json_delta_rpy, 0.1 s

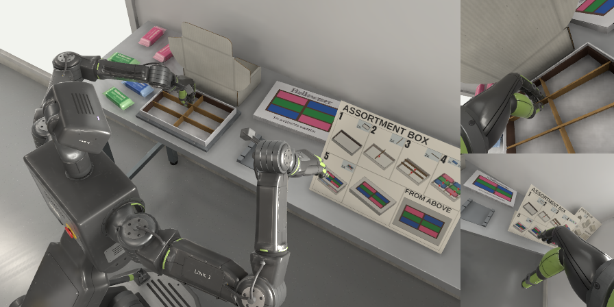R 408 -369 299, 0 0 -100, 100 0 0, 96, tips 15 -12 123, 21 106 124, 4 106 125, -13 107 122, -28 104 102. L 535 269 30, 0 -1 -100, -96 -29 0, 0, tips 14 -39 124, 23 -52 125, 5 -53 125, -10 -43 56, -22 -42 51. Base. Camera -198 -866 1329, 40 50 -76, 75 -66 -3

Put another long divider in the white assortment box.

{"left": {"grip": 0.05, "thumb": {"thumb_x": -0.1, "thumb_y": 2.9, "thumb_z": 0.1}, "index": {"index_x": 0.2, "index_y": -2.3, "index_z": 0.1}, "middle": {"middle_x": 0.0, "middle_y": -2.3, "middle_z": 0.0}}}
